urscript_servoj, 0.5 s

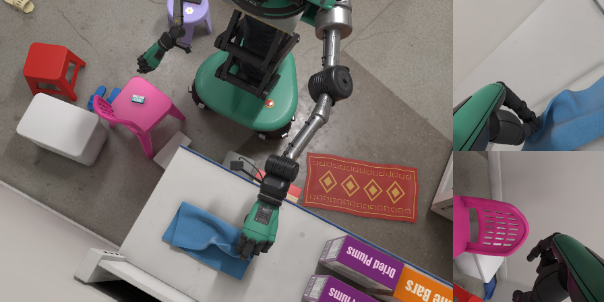R joints -27 36 -17 102 -60 -47 46, 309 -399 578, 21 -76 -61, 96 26 -1, 34, tips 15 13 125, 15 80 126, 7 43 74, -10 40 66, -21 39 60. L joints 97 27 -51 43 36 -39 22, 841 321 1165, 64 7 -77, -76 -8 -64, 0, tips 14 -40 125, 22 -43 123, 7 -52 126, -10 -43 56, -22 -42 51. Torso joints 212. Camera 909 293 2189, -25 -11 -96, -47 88 2
servoj([-0.4798, 0.6274, -0.2913, 1.7771, -1.0442, -0.8245, 0.7964]) # right
rq_move(165) # right
set_thumb([0.015, 0.013, 0.125]) # right
set_index([0.015, 0.080, 0.126]) # right
set_middle([0.007, 0.043, 0.074]) # right
set_ring([-0.010, 0.040, 0.066]) # right
set_little([-0.021, 0.039, 0.060]) # right
servoj([1.6918, 0.4755, -0.8894, 0.7481, 0.6285, -0.6787, 0.3758]) # left
rq_move(255) # left
set_thumb([0.014, -0.040, 0.125]) # left
set_index([0.022, -0.043, 0.123]) # left
set_middle([0.007, -0.052, 0.126]) # left
set_ring([-0.010, -0.043, 0.056]) # left
set_little([-0.022, -0.042, 0.051]) # left
set_torso([0.212])

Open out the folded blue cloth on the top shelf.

set_index([0.015, 0.081, 0.126]) # right
servoj([1.6544, 0.4871, -0.8789, 0.7790, 0.5704, -0.5573, 0.4191]) # left
set_thumb([0.020, -0.077, 0.105]) # left
set_index([0.018, -0.031, 0.116]) # left
set_middle([0.004, -0.033, 0.115]) # left
set_little([-0.021, -0.041, 0.052]) # left
